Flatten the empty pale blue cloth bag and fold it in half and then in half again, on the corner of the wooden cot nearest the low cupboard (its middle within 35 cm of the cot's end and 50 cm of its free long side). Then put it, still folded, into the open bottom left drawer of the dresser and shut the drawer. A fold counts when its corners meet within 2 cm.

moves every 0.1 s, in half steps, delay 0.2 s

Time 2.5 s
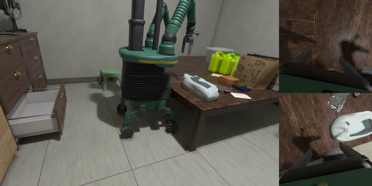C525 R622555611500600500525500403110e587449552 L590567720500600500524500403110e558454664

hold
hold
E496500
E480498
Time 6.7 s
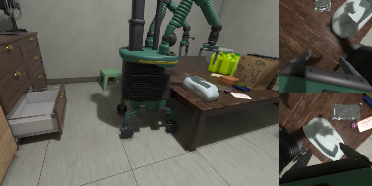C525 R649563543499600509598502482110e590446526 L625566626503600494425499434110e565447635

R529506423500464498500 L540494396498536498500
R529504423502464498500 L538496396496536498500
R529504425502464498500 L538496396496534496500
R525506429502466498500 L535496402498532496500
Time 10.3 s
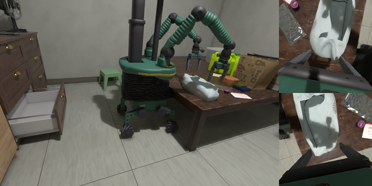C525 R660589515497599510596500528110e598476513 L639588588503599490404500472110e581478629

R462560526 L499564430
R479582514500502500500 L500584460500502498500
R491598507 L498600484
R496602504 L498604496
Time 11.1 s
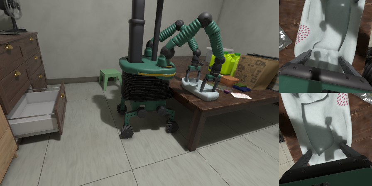C525 R654620520497599511597500526110e613488509 L639619574502599490403499475110e599496617

hold
hold
hold
R500498500 L498500500
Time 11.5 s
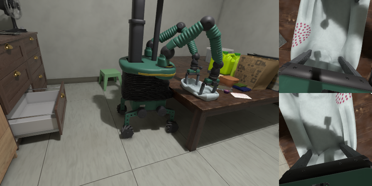C525 R653623520497599511597500526110e614489509 L639623575503599490403500475110e599497617

R500502502 L498504500
R498508502 L498508502
R498508500 L498510502
R500508500 L500510500
R500508500 L500508500
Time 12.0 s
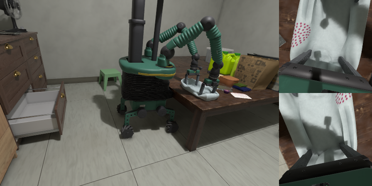C525 R653625521497599511597500526110e615490509 L639625575503599490403500475110e600498616

R500508500498500500500 L498508502
R500508500 L498510502
R500496502500500500500 L500498502
hold
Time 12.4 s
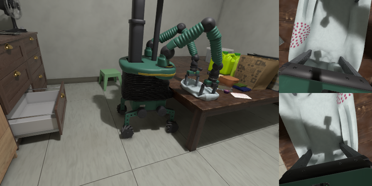C525 R654626520497599510597500526110e616491509 L639626575503599490403500475110e601499616

L498498500
hold
R498498500
hold
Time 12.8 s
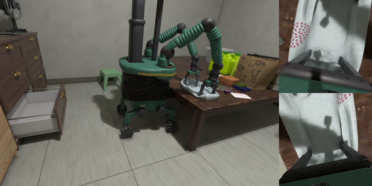C525 R654626521497599510597500526110e616491509 L639626575503599490403500475110e600498616

R498484500 L498484502
R498446500500502500500 L500446502500502500500
R496408500500504500500 L502408502
R494390501498504498500 L502390502500504500500
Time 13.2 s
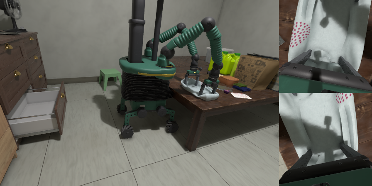C525 R654622520497599510597500525110e613488509 L640622575503599490403500475110e599496617

R494392497500504500500 L501392506500504500500
R499398486500504502500 L500400516
R503414470 L493416531500502502500
R511450443 L487450557500502502500
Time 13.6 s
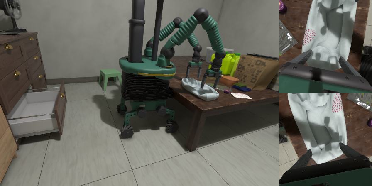C525 R653601519498600510598500522110e599477513 L640601576503599490403501477110e589485623

R515492428 L483492572
R512542441 L486540560
R508576463 L490574537
R502596484 L494594519
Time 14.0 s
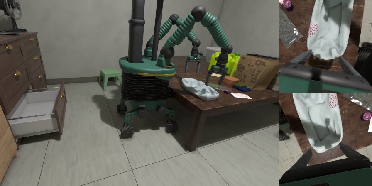C525 R656598507498599510598500522110e599478508 L637598588503599490402500478110e585481629

R500600496 L497600506
R498596500 L498598502
R498584500 L500584500
R498554500 L498554500
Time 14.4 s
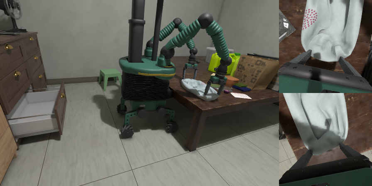C525 R656619505497599510598501522110e610489502 L637619591501599490402499478110e595491627

R498512502 L498512500
R498452500 L498452502
R498406502 L500408500
R498386502 L498388498
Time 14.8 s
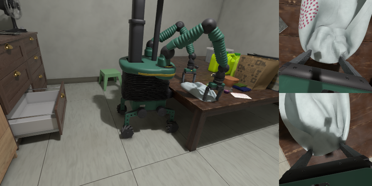C525 R656623505497599510598501522110e612491501 L637623591502599490402500478110e597492627

R496394517 L501394486
R487420552 L511418451
R476448585 L522446417
R463476594502500502500 L535476406498500500500
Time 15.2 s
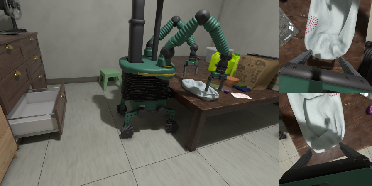C525 R655602509498600509598500522110e601479508 L638602586503599490403500478110e587483627

R453498591504500502500 L545498409
R440518584506500501500 L558518416496500498500
R439540572506500501500 L560540430494500499500
R458568546 L540570456
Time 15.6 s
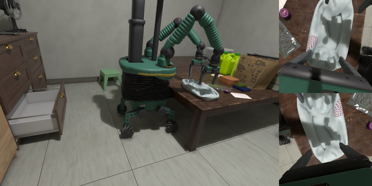C525 R646601528498599511598500521110e596474516 L647601567502599489403500478110e595491618

R480590520 L518590480
R493596507 L506598495498500496500
R496584502 L502588500
R498554500 L498558502
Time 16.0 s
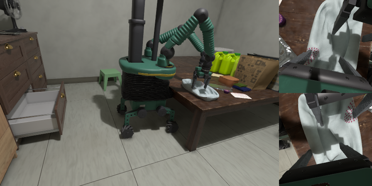C525 R640619534497599513598500522110e607482515 L653619561502599487402499478110e604505612

R498514500 L498514502
R500460500 L498460502
R500418500 L498420502
R498402500e429444511 L498402500
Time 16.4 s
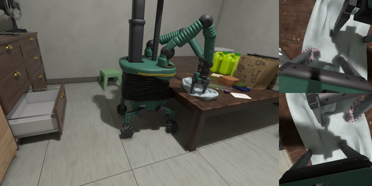C525 R640623534497599513598500521110e611484515 L653623561503599487402500478110e605507612

R508412503 L486412497
R543442512 L455442490
R574472519 L426474483
R582494520 L418494482
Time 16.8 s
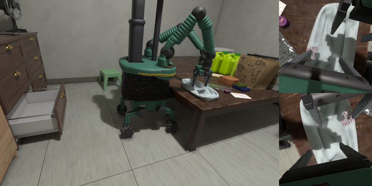C525 R644607535498599513598499521110e600476517 L649606561504599486403501478110e598495614

R568512516 L430514485
R537546508 L459548492
R513576505 L486576499
R502586502 L498586500e539552486
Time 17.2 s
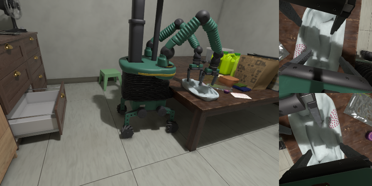C525 R657610538497599513598501522110e610483517 L635610557504599486403501478110e594491611

R498574500 L498574500e533550489
R496546500 L498546500
R496522500 L498522500
R498506500 L498506502
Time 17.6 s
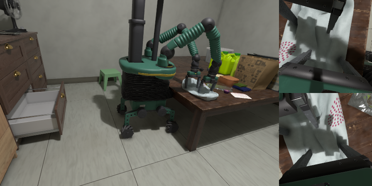C525 R658626538497599513598500522110e619492517 L635626557503599487402500478110e600500608

hold
hold
hold
hold
R498460500 L498460502
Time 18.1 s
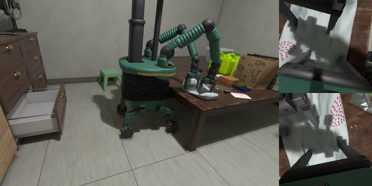C525 R658626538497599513598500522110e620493517 L635626557503599486402500478110e600501608

R498418498500500500490 L498420504500500500490
R495398488500500500460 L501400512500500500460
R490410475500500500460 L505410528502500500460
R485436445498500500500 L514436557504500502500
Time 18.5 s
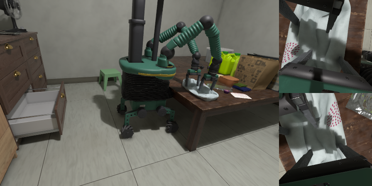C525 R658614537498599513598499521090e612485517 L635614558503599486403500478090e596493612

R480458418496500500500 L518458583504500502500
R483476403496500500500 L516476599504500502500
R491488402 L506488600
R504504401498500500500 L492502599502500502500
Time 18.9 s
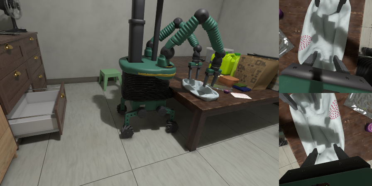C525 R655604522498599511598499521065e602479512 L639604574503599489402501478064e591487622

R515520406 L483520594
R514546432 L485548570
R508570461 L490570541
R503584486 L494584517
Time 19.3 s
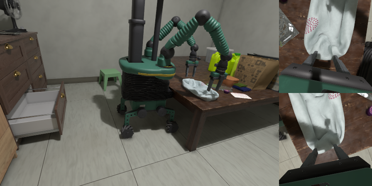C525 R656609503498599511598500521065e604484503 L637609592502599490402500478064e590485631

R500584496 L497584506
R498558502 L498558502
R498522502 L498522500
R498466502500506500500 L500466500496500496500
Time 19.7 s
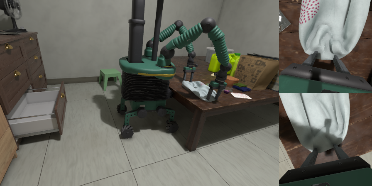C525 R657626501497599511598500521065e613494498 L636626594501599490402499478064e598494629

R500422500502512502497 L498422500492500497540
R500404498504518504500 L498406504490500497540
R500416496507522505500 L498416504486500497540
R501446490509526509500 L498444504484500498500
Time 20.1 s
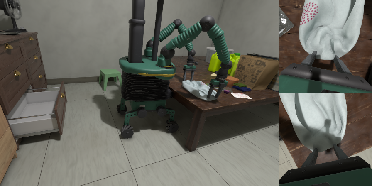C525 R657614501497599512599501514062e607487500 L636614594504599485402501478084e591487634

R502472482509530513500 L497468508482500498500
R502486480511532515500 L497482508482500498500
R502488480511532515500 L497484510482500496500
R502486480510532515500 L495482509482500496500
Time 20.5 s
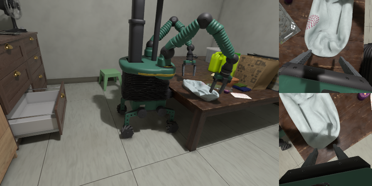C525 R658606498493598519599509493062e606487498 L636606596506596474403500478110e586484644

R502484480510532515500 L497482510480500496500
R502486482510532515500 L497482510480500496500
R504486480509532513500 L497482510482500496500
R504486480509532513500 L497482508482500496500
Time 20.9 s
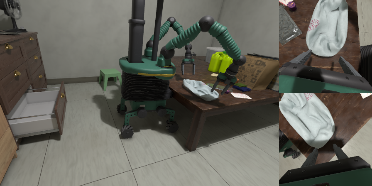C525 R658604493488595529594521471062e608492495 L635603598509592461403500478110e582486656

R504486480509532513500 L497482510482500496500
R504486482509532513500 L497482510482500496500
R502486482509532513500 L497482510482502496500
R504486480509532513500 L495482511480500496500
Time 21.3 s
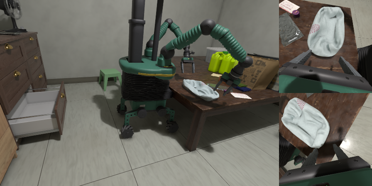C525 R659602489486591538582532452062e609496491 L635599600512586450403500478110e577490667

R504486480511532515500 L495480511480500496500
R504484480511532515500 L495480511482500496500
R504486482509530513500 L497482510483500496500
R503490490505518508500 L499488506488500497500
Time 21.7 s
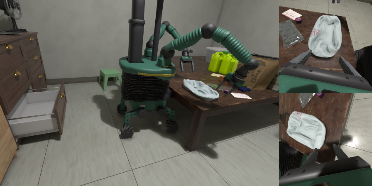C525 R660599484487587548565544438062e611502487 L634596602514578439402500478110e572496678

hold
hold
hold
hold
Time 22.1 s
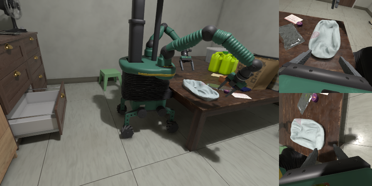C525 R661598483488585551558548434062e611503485 L634594602515574435402500478110e570499682

hold
R491508507507510507500 L506504463498502500500
R485520511514520517500 L515512424496504500500
R483526514516524521500 L519518406496504498500
R483524514516524521500 L519516408
R481522514516526521500 L517514408496502498500
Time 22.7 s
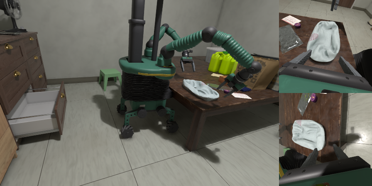C525 R659601485486581557548556432062e612508483 L636597592513573433402499480110e579502678

R483524514514526521500 L517514406496504498500
R483524516514524521500 L519516408496504498500
R483524516516522519500 L517518410496502498500
R484528522513518515500 L515532422496502498500
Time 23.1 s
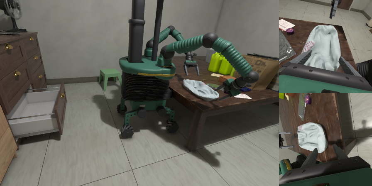C525 R656607487486572568526569433062e613515479 L640601572512571431401499483110e593506667

R487532531509514511500 L510552441
R488536543e511508507 L508574461
R489536549 L503584474
R489522553 L501568488
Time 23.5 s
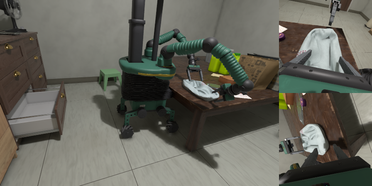C525 R653614493488564576510577437062e614520478 L643610557510570429401499485110e603516658

R491506551 L500546498
R493496533 L500528504
R497496512500500500460 L500518502
R500500500500500500460 L498508500
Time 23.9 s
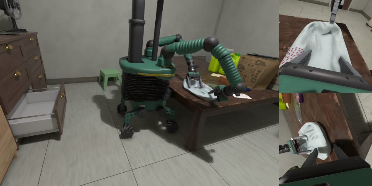C525 R651619503488564576510577437062e615517480 L643623555511570429401499484110e607526656

R500504496500500500460
R500506496500500500490 L498502502
R500506496500500500490
R500504498500500500492
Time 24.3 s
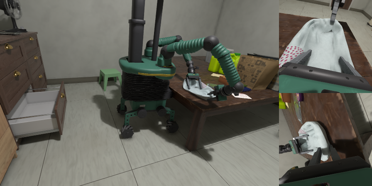C525 R651620503488564576510577437019e615518480 L643625555512569429401500484110e607526656

R500500500500500500492
hold
hold
hold
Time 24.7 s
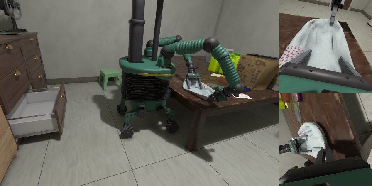C525 R652621503488564576510577437009e615519480 L643625555511569429401500484110e607527656

Re491502491
Re475508472
R498498500e462516457
Re457522454
Re458524458
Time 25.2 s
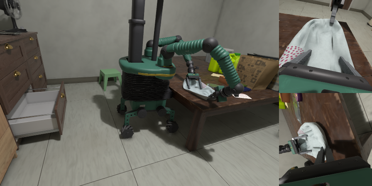C525 R652621503488564576510577437009e611520475 L643625555511569429401500484110e607527656

Re460528462
Re456538460
Re454542462
Re459544468
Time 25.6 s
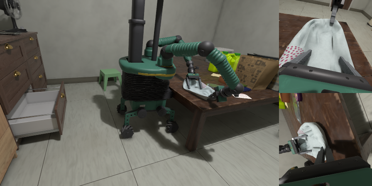C525 R652621503488564576510577437009e602526466 L643625555511569429401500484110e607527656

Re461550472
R498490504498500500500e461544476
R497458514488500497500e465478487
R495422529477500494500e472412503
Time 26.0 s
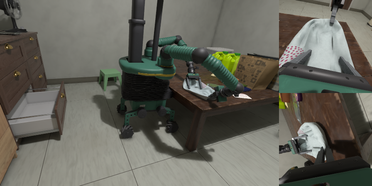C525 R652620503488565575510576436009e593536460 L643625555511569429401500484110e607527656

R494404539469500495500e476380518
R490406545469500495500
R489418557469500495500
R487430570469500495500
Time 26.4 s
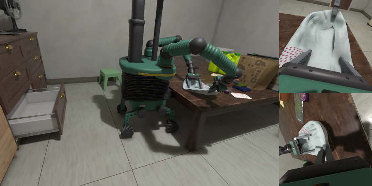C525 R651603510491579561513562422009e587514463 L643625555511569429401500484110e607527656

R485434578467500495500
R486438582467500495500
R484452588467500495500
R483468594467500495500
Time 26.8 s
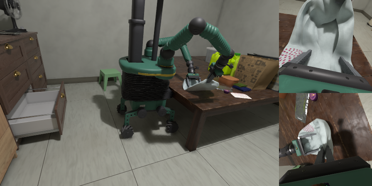C525 R648590526494591540514541410009e586489479 L643625555511569429401500484110e607527656

R483474596469500495500e512440603
R483476596469500495500e514454603
R483490596467498495500
R483504596465498495500
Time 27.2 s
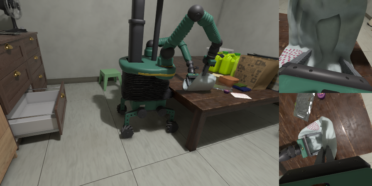C525 R645584545498598517515517403009e589475502 L643625555511569429401500484110e607527656

R483510596465500493500 L498500502
R485512590467500493500 L497494508
R486512568473500495500 L493468535
R492512543480500496500 L490438563500500500500
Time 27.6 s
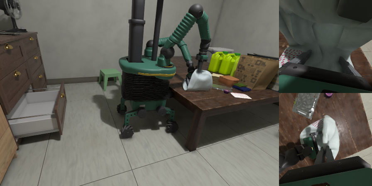C525 R642587565501600492516492402009e598474523 L643625555511570429401500484110e607526656

R493512529485500495500 L486432582
R495512527487500495500 L483442590
R494512525488500497500 L483450594
R494512523488500497500e531526533 L483454598
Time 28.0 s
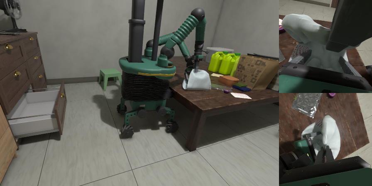C525 R641590572504598479515479403008e605478532 L641613571512570429401500484110e597517669

R494514523488500497500 L482458600
R496516522488498497500 L482460600
R495522527486498497500 L482464600
R493530531482500498500 L482472602e430490543
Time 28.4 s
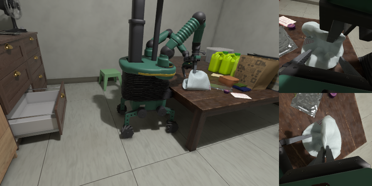C525 R640593577505595470515469406008e610483540 L638604592512570429401500484110e581512683

R493538533480500496500 L482478606
R493540535482500496500 L482480606
R492542537482500496500 L482480606
R494542537480500496500 L482482606
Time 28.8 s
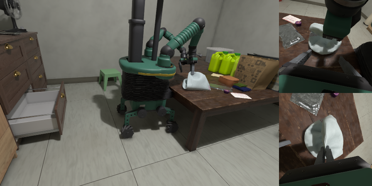C525 R639601584506590457514456411008e617493553 L634599614512570429401500484110e566510691

R493542533480498496500 L482488606
R495542527479498494500 L480492606
R496544522477498494500 L480494606
R496544520477500494500e496584565 L482496604
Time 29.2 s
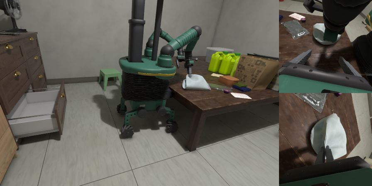C525 R638610591509582443513443419008e619506569 L631597636512569429401500484110e555512696

R496550517475500494500 L484498600
R497550512475500494500e487600557 L483498592
R497534508484498498500 L487498557
R498512502494498499495
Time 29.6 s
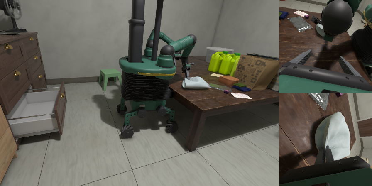C525 R637621595511570429511428431006e617525582 L627597657512569429401500484110e549515698

hold
L500496498
R500498498502500500500
hold
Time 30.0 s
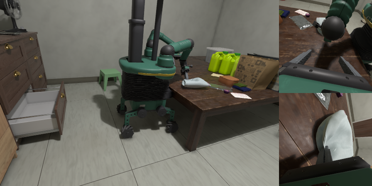C525 R637623596512568427511426433002e616529584 L627597660511569429401500484110e549515699

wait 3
L500496498
R500496496 L502498496
hold
hold
